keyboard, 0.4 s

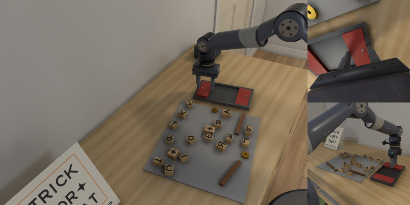R 183 723 978, 1 100 1, -91 0 40, 51. Camera 1553, -5 63 77, 100 7 0

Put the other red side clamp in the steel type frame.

> z15
